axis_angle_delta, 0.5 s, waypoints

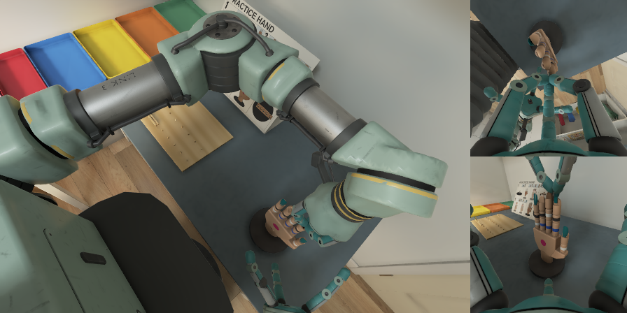R 357 -147 164, 76 64 0, 56 -66 -50, 142, tips 0 -109 127, 96 55 129, -96 55 129. L 412 -116 242, 0 -1 -100, 100 -1 0, 0, tips 0 9 146, 7 -3 146, -6 -3 146. Base. Camera 199 -54 690, 38 29 -88, 75 -65 11

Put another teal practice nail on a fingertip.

right position: 0.0 0.0 0.0; rotation: -1.00 -0.06 -0.01 0.1; thumb: 0.0 0.0 0.0; index: 0.0 0.0 0.0; middle: 0.0 0.0 0.0
left position: -0.1 0.0 -0.4; rotation: 0.90 -0.44 -0.07 0.2; thumb: 0.0 -0.9 -0.5; index: -0.5 0.6 -0.4; middle: 0.6 0.8 -0.5
base: 0.1 -0.1 0.1
